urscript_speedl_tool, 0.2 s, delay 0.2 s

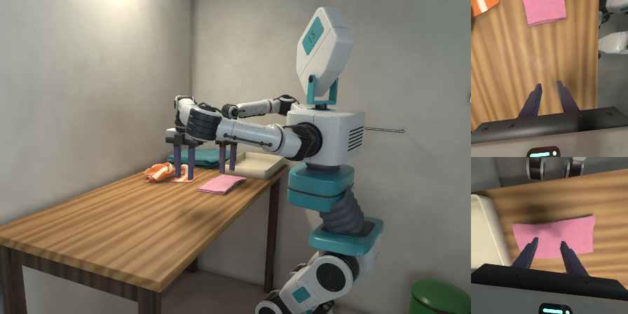R -22 418 1532, -2 100 0, -61 -1 -79, 59. L -172 367 1240, 0 100 1, 93 0 -38, 40. Base. Camera 1290, 1 23 97, 100 -4 0

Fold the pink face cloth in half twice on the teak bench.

speedl(in_tool([-0.006, 0.026, 0.042, 0.00, 0.05, -0.43]), a=5) # right
rq_move(138) # right
speedl(in_tool([0.000, 0.000, 0.000, 0.00, 0.00, 0.00]), a=5) # left
rq_move(175) # left
set_base([0.000, 0.000, 0.00])
